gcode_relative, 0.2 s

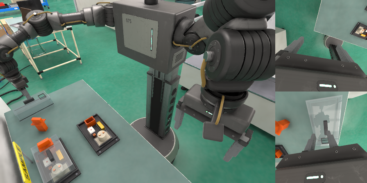R 622 -452 130, 0 1 -100, 9 -100 -1, 37. L 422 455 406, 0 0 -100, 0 -100 0, 110. Base. Camera 662 484 719, -55 -52 -65, -68 74 -2

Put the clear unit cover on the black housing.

T1 G91 G1 X3.6 Y-12.1 Z-7.4 A-0.2 B0.0 C-3.9 S37.3
